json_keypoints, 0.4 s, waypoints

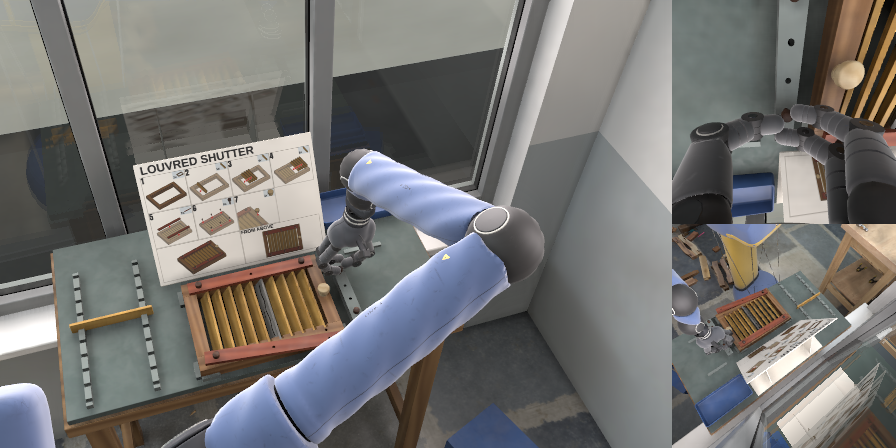R 451 -802 60, 11 11 -99, 32 94 14, 0, tips 0 -11 160, 15 17 162, -15 0 157. Base. Camera -363 -110 1386, 52 -43 -74, -61 -79 3
{"arm": {"points": [437.8, -815.5, 178.1, 448.0, -811.8, 58.2, 454.5, -793.1, 61.0], "thumb": [0.0, -11.4, 159.7], "index": [15.2, 16.7, 161.9], "middle": [-15.2, 0.0, 157.4]}, "base": [0.0, 0.0, 0.000]}

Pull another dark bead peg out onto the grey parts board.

{"arm": {"points": [437.5, -815.5, 169.8, 447.8, -811.9, 49.9, 454.3, -793.2, 52.7], "thumb": [0.0, 0.0, 153.0], "index": [15.2, 0.1, 151.5], "middle": [-15.2, -4.7, 154.2]}}
